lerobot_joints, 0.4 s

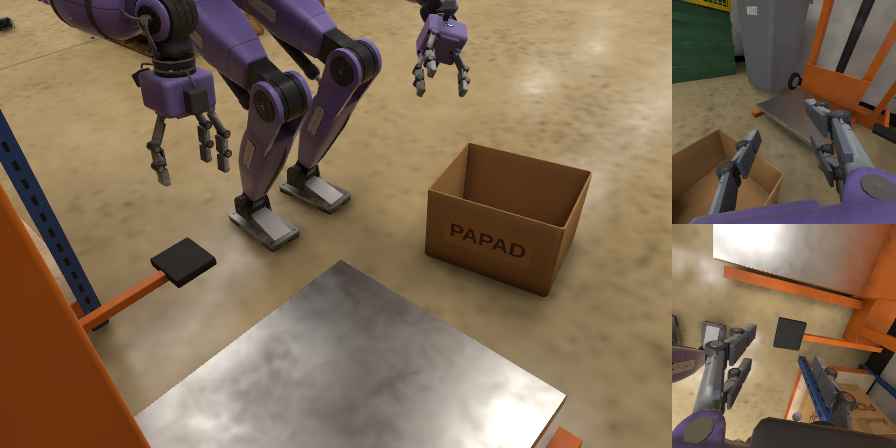R joints -11 35 8 136 23 -82 18, 217 -361 414, 0 -13 -99, 0 -99 13, 88. L joints 3 41 -10 106 -44 29 -101, 381 161 423, 60 -74 -32, -66 -68 34, 70. Torso joints 159. Camera 945 -707 873, -57 53 -62, 72 69 -7
{"right_j1.pos": -10.6, "right_j2.pos": 35.2, "right_j3.pos": 7.9, "right_j4.pos": 135.8, "right_j5.pos": 22.7, "right_j6.pos": -82.5, "right_j7.pos": 18.4, "right_grip.pos": 69, "left_j1.pos": 2.8, "left_j2.pos": 41.3, "left_j3.pos": -10.2, "left_j4.pos": 106.5, "left_j5.pos": -43.6, "left_j6.pos": 28.6, "left_j7.pos": -101.5, "left_grip.pos": 55, "t1.pos": 159.2}

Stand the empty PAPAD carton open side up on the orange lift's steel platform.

{"right_j1.pos": -9.2, "right_j2.pos": 32.3, "right_j3.pos": 2.2, "right_j4.pos": 128.7, "right_j5.pos": 10.8, "right_j6.pos": -78.2, "right_j7.pos": 19.5, "right_grip.pos": 36, "left_j1.pos": 5.4, "left_j2.pos": 49.7, "left_j3.pos": -17.1, "left_j4.pos": 107.4, "left_j5.pos": -44.8, "left_j6.pos": 7.4, "left_j7.pos": -88.9, "left_grip.pos": 55, "t1.pos": 159.2}
